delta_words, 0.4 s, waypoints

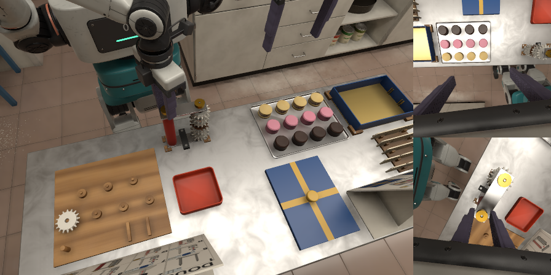R -92 518 394, 0 100 0, 62 0 -78, 35. L 217 393 518, 0 100 0, -92 0 -40, 128. Base. Camera 1573, 2 86 51, 100 -2 0

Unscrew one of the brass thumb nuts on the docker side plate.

R left 1 away 1 tipaway 0 close 18 L right 0 tipaway 0 B500500500
